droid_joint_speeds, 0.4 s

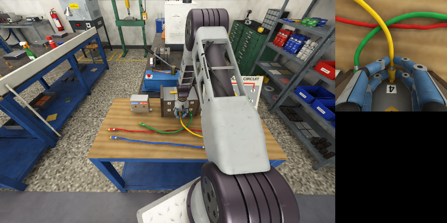R joints 20 57 97 0 27 -90, 708 -197 876, -2 1 -100, 34 94 0, 5, tips 18 -9 148, 18 12 147, -18 14 146, -18 -13 146. Torso joints 572. Base. Head -25 45. Camera 174 156 1547, 64 -30 -71, -42 -91 0

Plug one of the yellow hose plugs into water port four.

[0.00, -0.04, 0.12, 0.00, -0.08, 0.00, 1.00, 0.000, 0.000, 0.000, 0.000, 0.000, 0.000, 0.000, 0.000, 0.000, 0.000, 0.000, 0.000, 0.001, 0.000, 0.000, 0.000, 0.00, 0.00]
